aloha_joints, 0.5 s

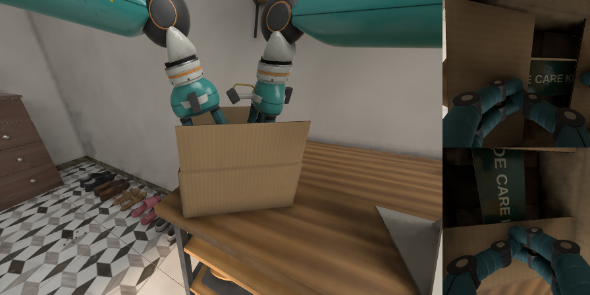R joints 83 31 -61 81 67 -87 48, 557 -28 123, 23 7 -97, 93 27 24, 0, tips 0 -1 142, 12 0 144, -12 1 144. L joints 92 53 -83 100 -95 61 -4, 512 77 125, 21 -24 -95, 26 -92 29, 0, tips 0 3 143, 12 -1 146, -12 -1 145. Torso joints 478. Base. Head 8 24. Camera 200 13 266, 91 13 -41, 14 -99 0
[1.610, 0.919, -1.444, 1.750, -1.658, 1.067, -0.072, 0.00, 0.000, 0.003, 0.143, 0.012, -0.001, 0.146, -0.012, -0.001, 0.145, 1.449, 0.548, -1.066, 1.416, 1.173, -1.510, 0.832, 0.00, 0.000, -0.001, 0.142, 0.012, 0.000, 0.144, -0.012, 0.001, 0.144, 0.478, 0.000, 0.000, 0.000, 0.139, 0.418]

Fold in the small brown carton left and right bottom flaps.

[1.674, 0.990, -1.376, 1.756, -1.526, 1.152, -0.174, 1.00, 0.000, 0.078, 0.144, 0.012, -0.078, 0.144, -0.012, -0.086, 0.140, 1.506, 0.636, -0.995, 1.520, 1.225, -1.599, 0.850, 0.00, 0.000, 0.018, 0.129, 0.012, -0.016, 0.135, -0.012, -0.015, 0.135, 0.478, 0.000, 0.000, 0.000, 0.139, 0.417]
